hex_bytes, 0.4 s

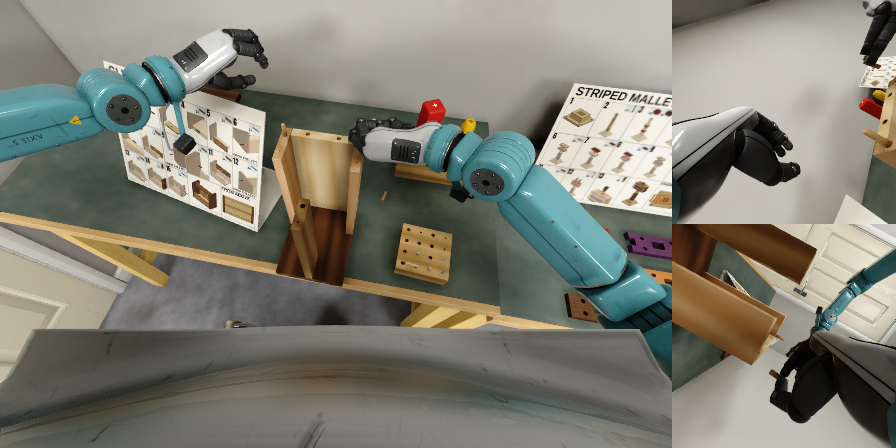R 59 361 390, -22 29 93, -97 -3 -23, 0, tips 18 36 106, 19 54 107, 6 44 65. L -144 328 480, 42 65 64, -62 71 -33, 21, tips 15 -29 124, 21 -65 126, 4 -65 126. Base. Head 0 62. Camera 1477, 0 88 47, 100 0 0

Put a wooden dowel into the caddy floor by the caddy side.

7EC9A68FE83364681DFFF800800800800800800800800800800800800800800800C82800800800800800800800800800800800800800800
